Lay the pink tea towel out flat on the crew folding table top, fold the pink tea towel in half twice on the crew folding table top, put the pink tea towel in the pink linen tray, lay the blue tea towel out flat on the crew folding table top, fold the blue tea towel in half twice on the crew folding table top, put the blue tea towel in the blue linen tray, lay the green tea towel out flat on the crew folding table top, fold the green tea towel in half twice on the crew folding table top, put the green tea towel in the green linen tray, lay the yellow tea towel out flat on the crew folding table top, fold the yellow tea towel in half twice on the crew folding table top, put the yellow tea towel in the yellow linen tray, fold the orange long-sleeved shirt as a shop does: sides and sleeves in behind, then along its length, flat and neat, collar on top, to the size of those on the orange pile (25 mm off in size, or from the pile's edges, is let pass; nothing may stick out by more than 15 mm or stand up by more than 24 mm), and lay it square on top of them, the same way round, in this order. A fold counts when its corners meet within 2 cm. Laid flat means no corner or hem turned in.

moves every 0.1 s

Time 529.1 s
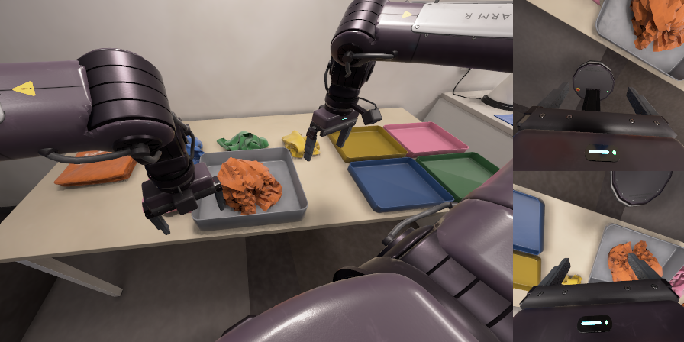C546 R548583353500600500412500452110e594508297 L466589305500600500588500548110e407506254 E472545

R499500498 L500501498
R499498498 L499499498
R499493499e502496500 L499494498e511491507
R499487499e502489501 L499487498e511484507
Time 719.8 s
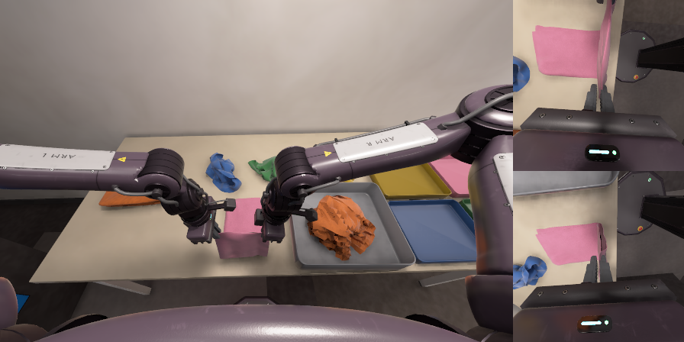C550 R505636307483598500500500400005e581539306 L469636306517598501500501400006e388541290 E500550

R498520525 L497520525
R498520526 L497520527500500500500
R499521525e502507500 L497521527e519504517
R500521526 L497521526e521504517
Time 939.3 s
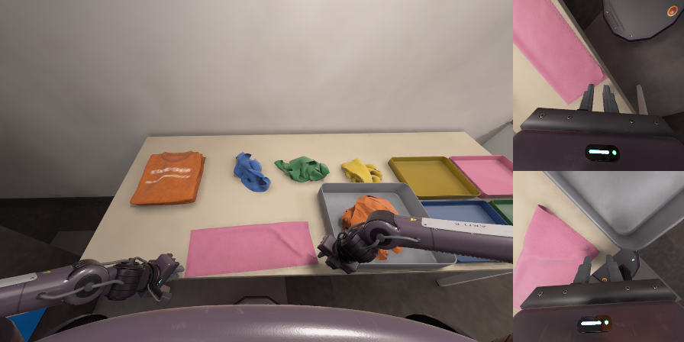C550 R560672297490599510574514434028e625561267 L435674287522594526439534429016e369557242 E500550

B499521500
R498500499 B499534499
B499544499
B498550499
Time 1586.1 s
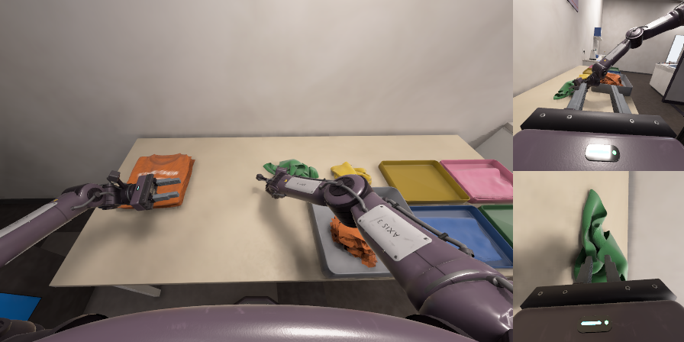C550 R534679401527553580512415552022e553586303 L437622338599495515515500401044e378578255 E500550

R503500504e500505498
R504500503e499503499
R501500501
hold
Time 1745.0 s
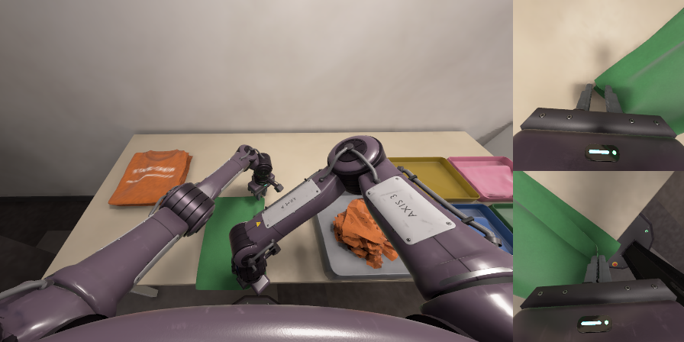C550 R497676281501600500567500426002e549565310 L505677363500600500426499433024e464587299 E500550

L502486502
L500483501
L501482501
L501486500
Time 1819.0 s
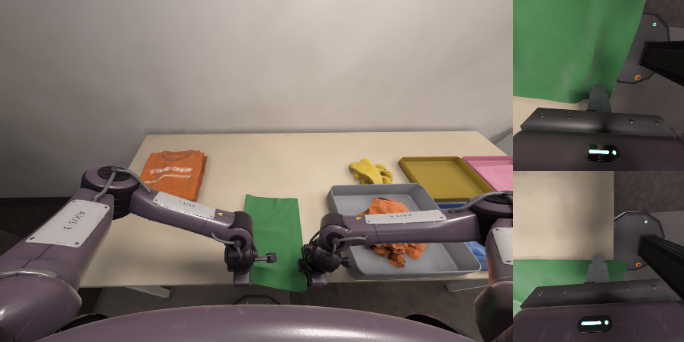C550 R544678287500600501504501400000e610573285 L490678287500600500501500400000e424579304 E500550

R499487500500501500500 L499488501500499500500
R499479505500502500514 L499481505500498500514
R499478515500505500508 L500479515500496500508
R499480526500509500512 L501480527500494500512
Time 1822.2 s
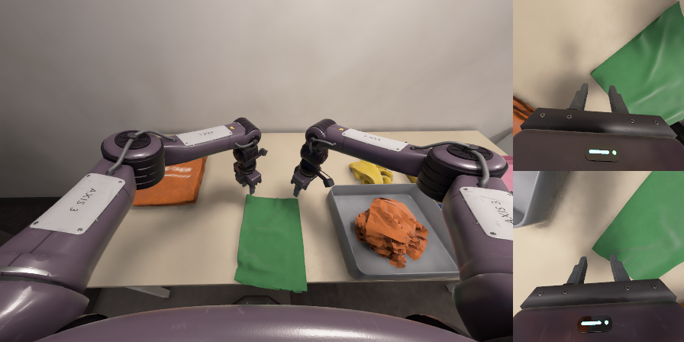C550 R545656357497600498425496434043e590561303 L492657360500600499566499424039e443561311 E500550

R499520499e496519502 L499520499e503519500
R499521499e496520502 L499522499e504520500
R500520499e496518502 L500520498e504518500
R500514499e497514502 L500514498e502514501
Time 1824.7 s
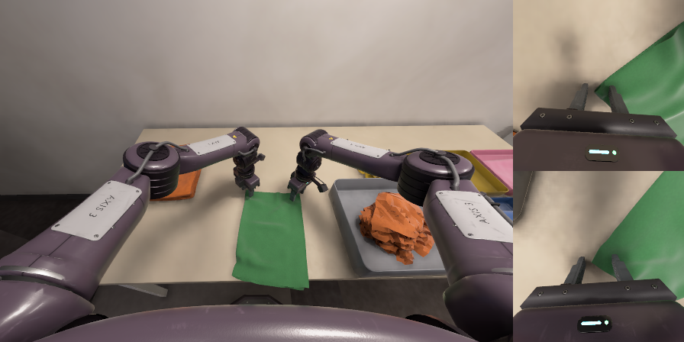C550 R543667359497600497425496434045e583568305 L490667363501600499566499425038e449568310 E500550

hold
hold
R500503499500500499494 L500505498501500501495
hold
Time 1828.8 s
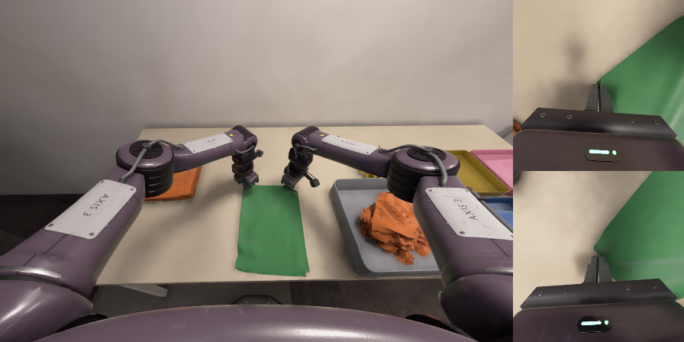C550 R538666368500600508428505431003e578568307 L488666369499600508570506429002e446567310 E500550

R495499513 L494500508502498500500
R496500509502499500500 L496500506502498500500
R498501505 L497500503
R499501501501499500500 L499500500501500500500
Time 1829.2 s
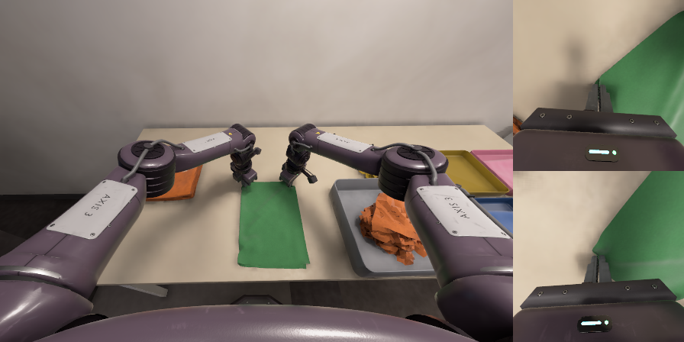C550 R536665372500600510429507429003e574568308 L487665372499599510571508430002e447567310 E500550

hold
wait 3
R500501499
R500502499500500500514
R500502499500500500507
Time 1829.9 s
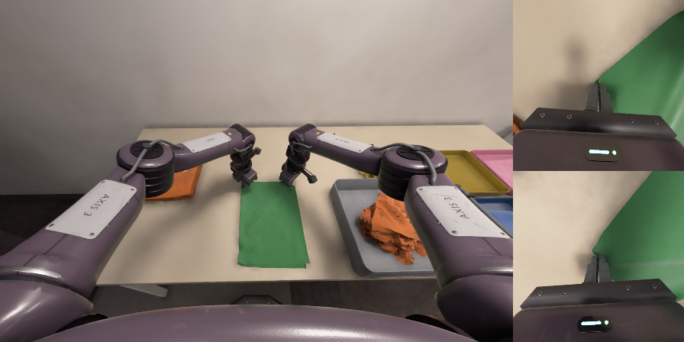C550 R536666372500599510430507429003e574568308 L487665372499599511571508430002e447567310 E500550

R501501499500500500516
R501501500
R501501500500500500507
R501501500
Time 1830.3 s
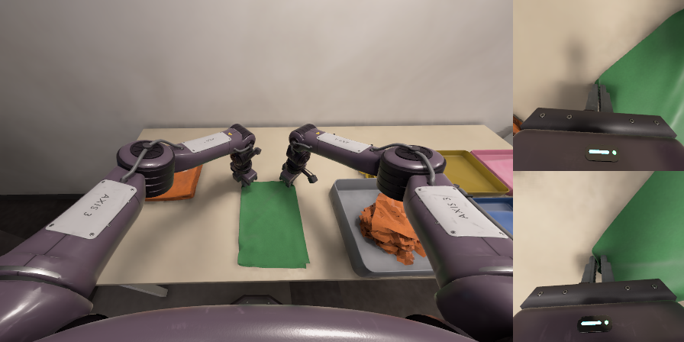C550 R537666372500600510430507429013e574568308 L487665372499599511571508430002e447567310 E500550

R502500502
R504500504
R506499505
R506497504
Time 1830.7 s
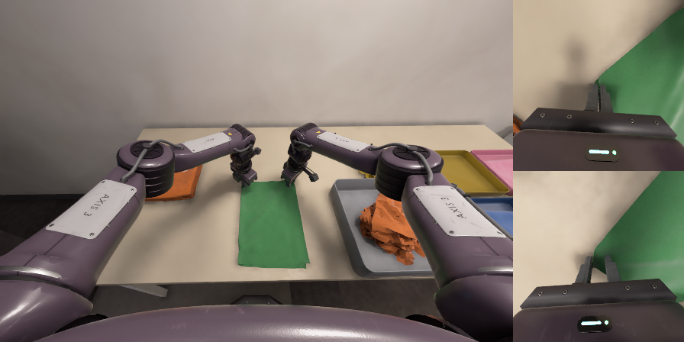C550 R538666374500600510430507429024e573568308 L487665372499599511571508430002e447567310 E500550

R506494504
R504487502
R502480498500500500504
R502480489e513485500
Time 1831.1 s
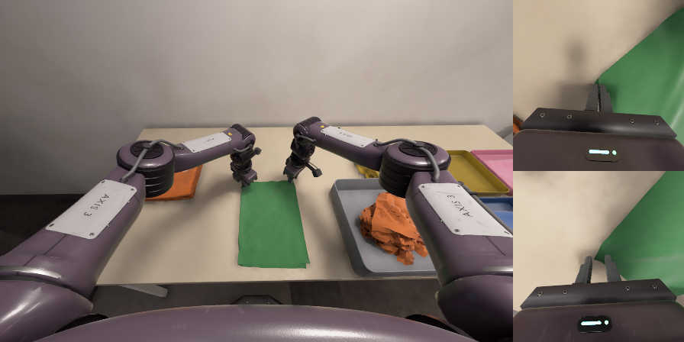C550 R540660375500600510430507429024e575565308 L487665372499599510571508430002e447567310 E500550

R502484478499498500500
R502488464498497499500
R503492454497497499500
R502494450496497500500
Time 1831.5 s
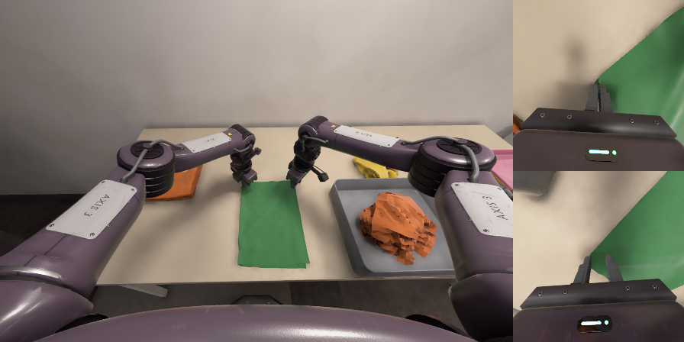C550 R541654362501600508432506427028e588561304 L487666372499599510571508430002e447567310 E500550

R500495448496496500500
R499497447496496500500e522496488
R499498447496496500500e519492489
R500498448497497500505e517491490
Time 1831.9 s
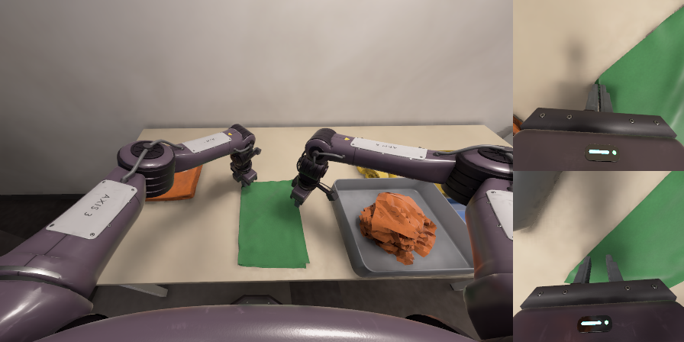C550 R541653339500600503437502423028e599560298 L487666372499599510571508430002e447567310 E500550

R500498449497497500500e514489491
R501502449498497499500e513492491
R502505449499497500500e513497489
R502508448499498500505
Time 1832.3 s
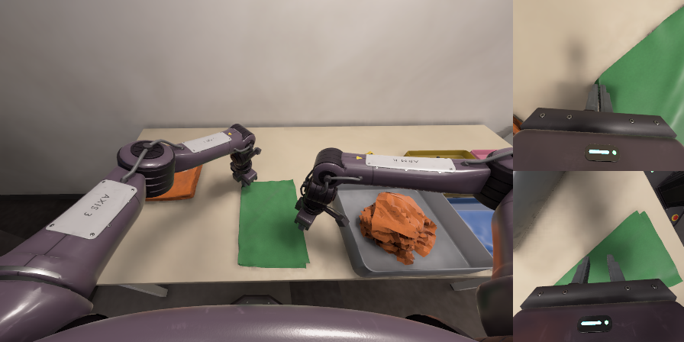C550 R542652317500600500440501420033e606556293 L487665372499599510571508430002e447567310 E500550

R502507450499498500500
R501508451
R500508456500498500500
R500506468
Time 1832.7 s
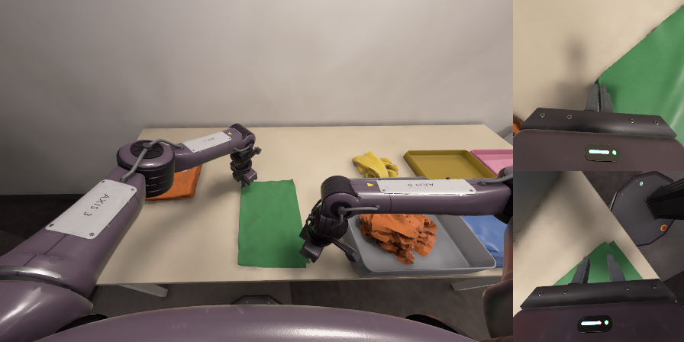C550 R543655297500600500443500418033e610560289 L487665372499599511571508430002e447567310 E500550

R500504481500499500503 L499501499
R499502491
hold
hold
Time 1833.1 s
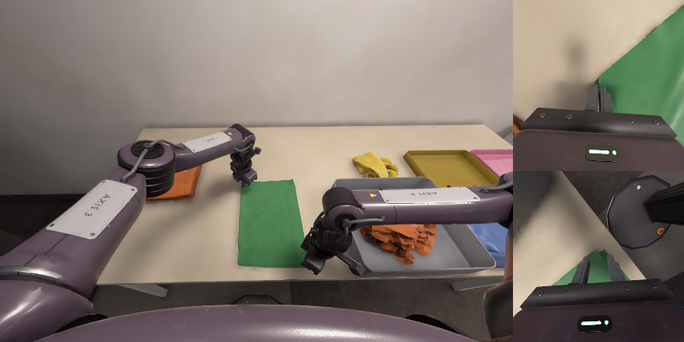C550 R543656292500600500443500418033e611561287 L487665372499599510571508430002e447567310 E500550

R499501499500500500503
R499501499500500500494
hold
hold
R499504500500500500504
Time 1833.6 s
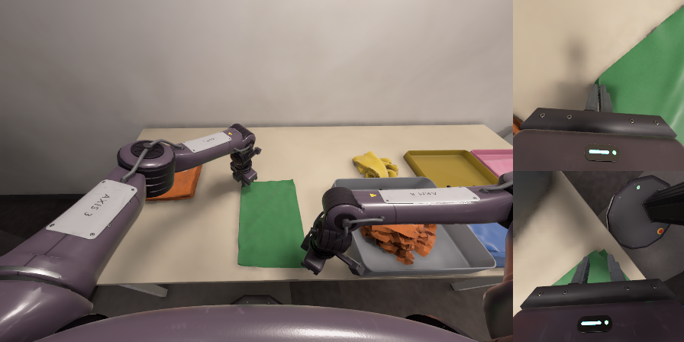C550 R543656292500600500443500418030e611561287 L487665372499599511571508430002e447567310 E500550

R499508499e497498503
R499514498
R498518499
R497518499
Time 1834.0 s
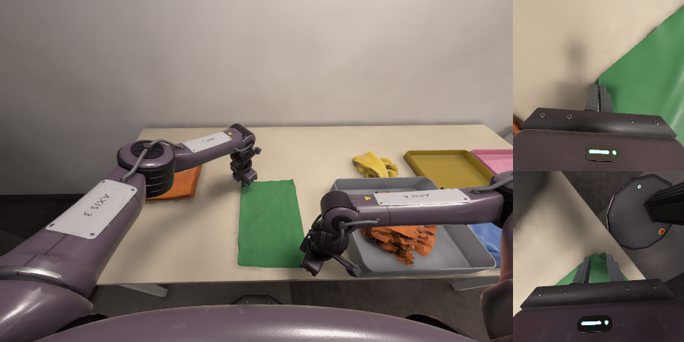C550 R543660292500600500443500418030e610563288 L487665372499599511571508430002e447567310 E500550

R497515499
R498512499
R499510499
R499507499
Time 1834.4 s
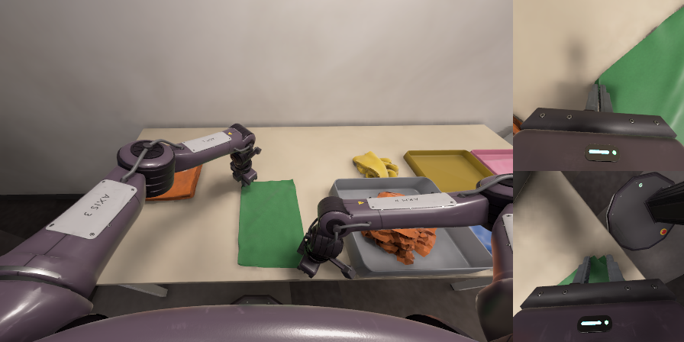C550 R542667291500600500443500418030e608566289 L487665372499599511571508430002e447567310 E500550

R500504500
hold
hold
R500504499500500499496
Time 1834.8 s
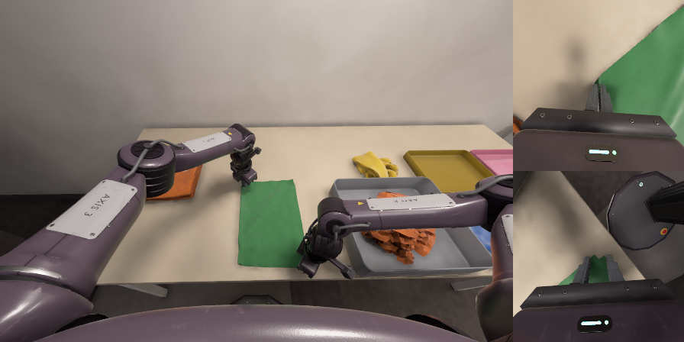C550 R542667292500600500443500418030e609566289 L487665372499599511571508430002e447567310 E500550

hold
R500504499499500500500
hold
R499504499499500500496
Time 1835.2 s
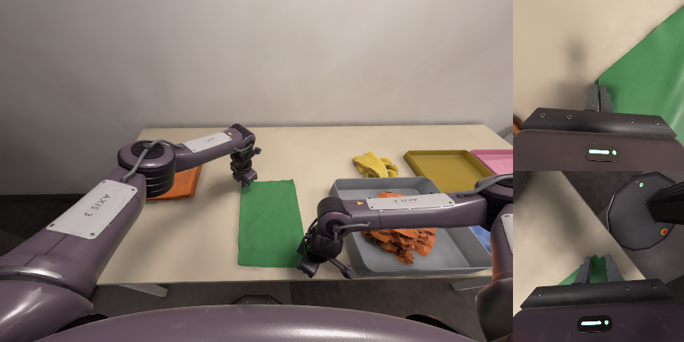C550 R542667292500600500443500418026e608566289 L487665372499599511571508430002e447567310 E500550

hold
hold
hold
R500504498500500500495
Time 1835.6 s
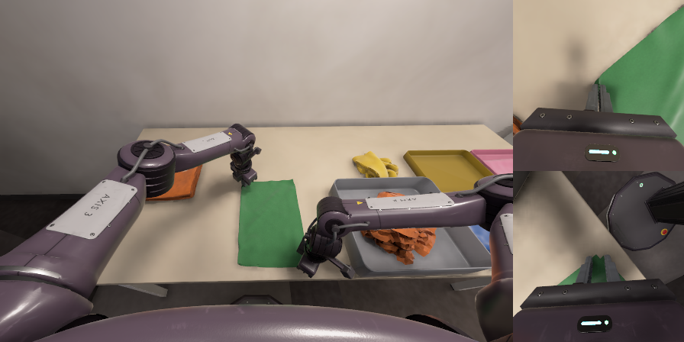C550 R542667292500600500443500418018e608566289 L487665372499599511571508430002e447567310 E500550

R500504497
R501504496
R502504496
R502504495
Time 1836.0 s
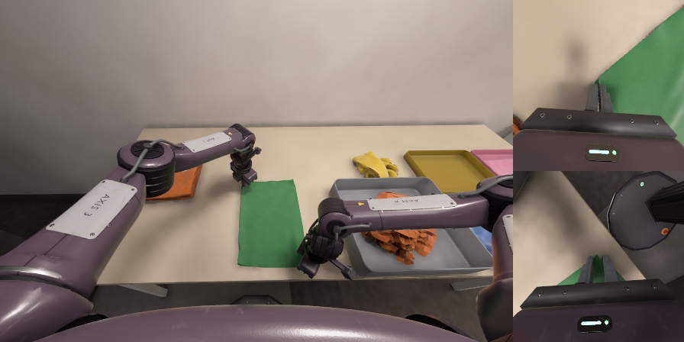C550 R542667292500600501443501418018e609566289 L487665372499599510571508430002e447567310 E500550

R502504495
R502504495
hold
hold
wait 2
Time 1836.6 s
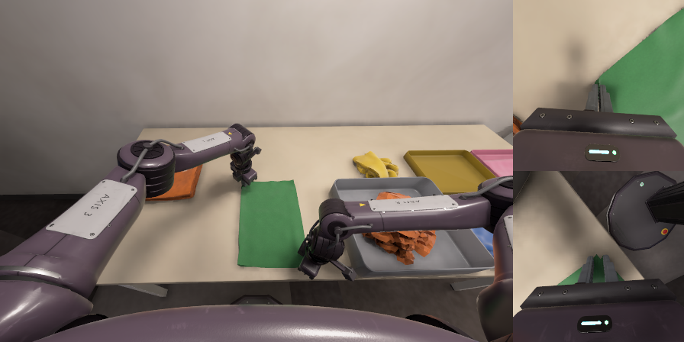C550 R542667291500600501443501418018e609566288 L487665372499599511571508430002e447567310 E500550

R502503496
R502501497
R501498498499500500504
R500494498
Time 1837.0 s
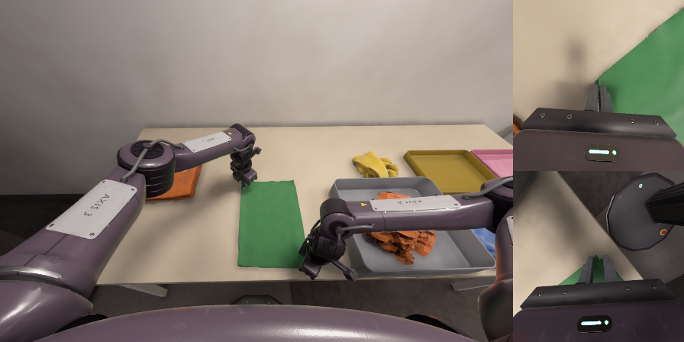C550 R543666290500600500443500418017e610566288 L487665372499599510571508430002e447567310 E500550

R499489499500500499512
R498487500
R498487500500500500500
R499490499
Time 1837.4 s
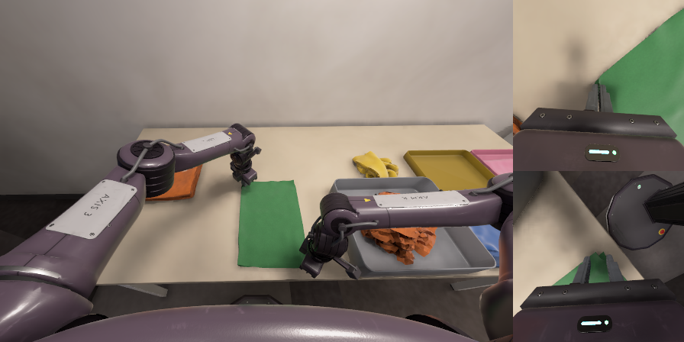C550 R543660291500600500443500418029e610564288 L487665372499599511571508430002e447567310 E500550

R500494499
hold
hold
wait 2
R499503499500499500500
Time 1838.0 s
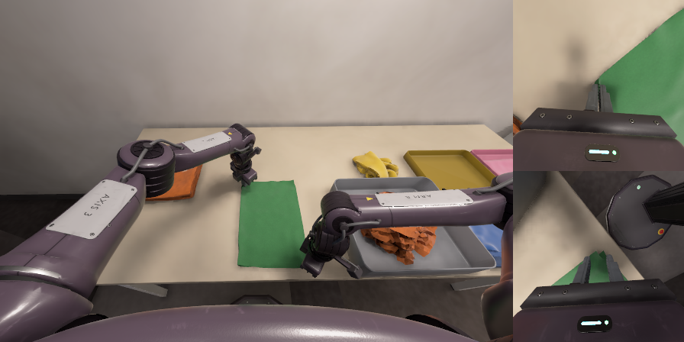C550 R543659291500600500443500418029e610563288 L487665372499599511571508430002e447567310 E500550

R499506499
R499511500500497500500
R499514500500496500500
R499514500e496501503
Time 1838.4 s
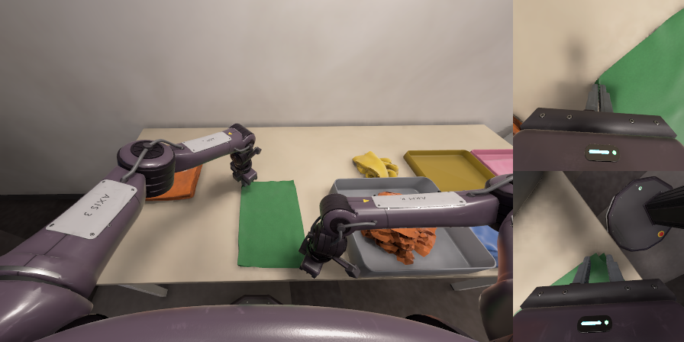C550 R542663291500600500446500416029e610565288 L487665372499599511571508430002e447567310 E500550

R499512500500499500500
R499510499500499500500
R499508498
R500505499
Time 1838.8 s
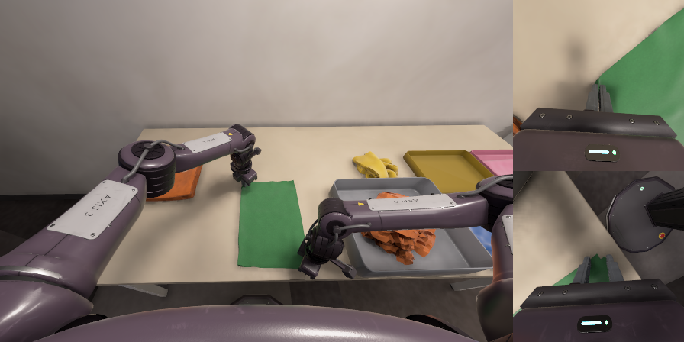C550 R542667291500600500448500415029e609566289 L487666372499599511571508430002e447567310 E500550

R500505499
hold
hold
R500505499500500500496
hold
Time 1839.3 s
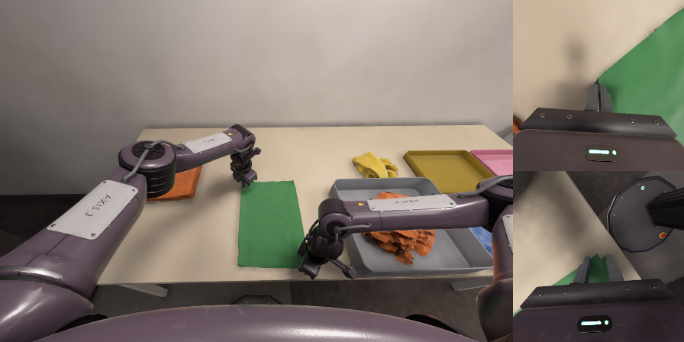C550 R542667291500600500448500415029e609566289 L487666372499599511571508430002e447568310 E500550

hold
hold
hold
hold
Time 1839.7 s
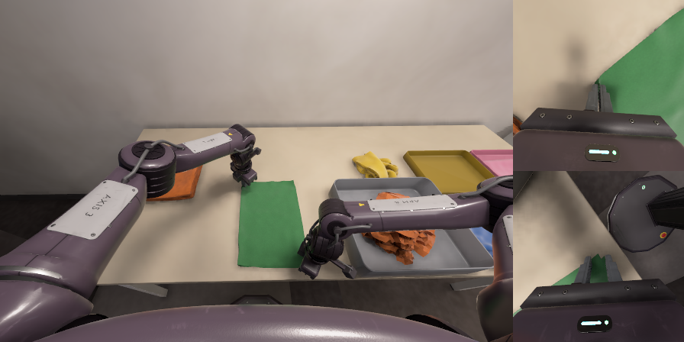C550 R542667291500600501448501415026e609566289 L487666372499599511571508430002e447568310 E500550

R500505498499500500496
hold
hold
hold
R499505497499500499495
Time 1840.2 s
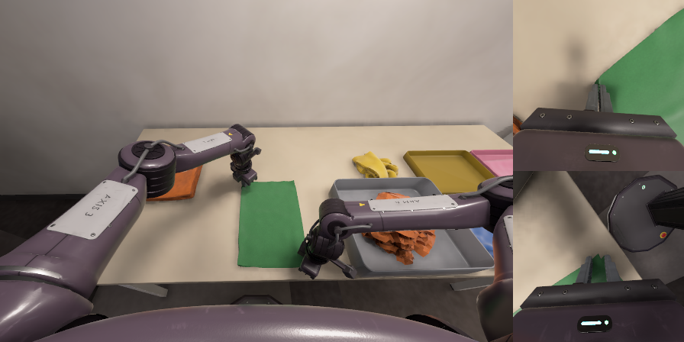C550 R542667292500600501448501415018e609566288 L487666372499599511571508430002e447567310 E500550

hold
R499505495
R499505494
R499505493
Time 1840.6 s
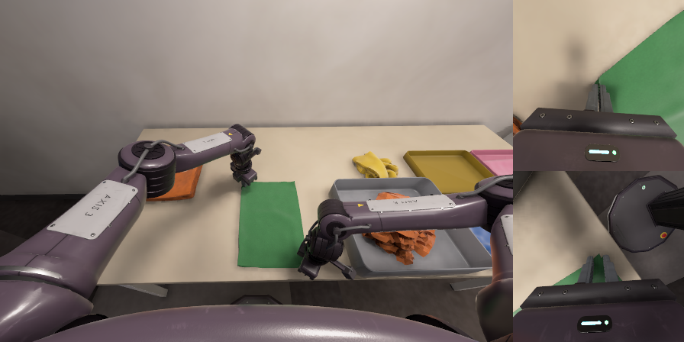C550 R542667291501600501448501415018e609566289 L487666372499599510571508430002e447567310 E500550

R500505493
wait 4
R500504496
hold
R500502496
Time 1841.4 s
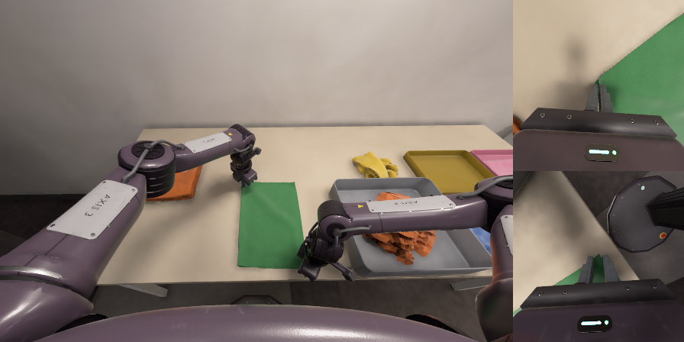C550 R542667290500600501448501415018e609567289 L487666372499599511571508430002e447567310 E500550

R500499497499500500504
R500494498
R500489499499500500512
R499487499
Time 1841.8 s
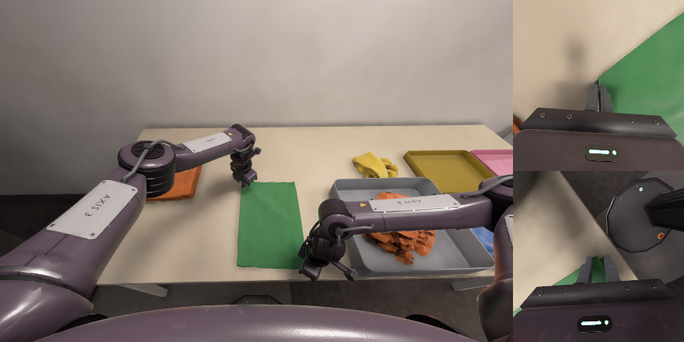C550 R542664289500600500448500415028e609565288 L487665372499599511571508430002e447567310 E500550

R499487499
R499490500
R499494499
hold
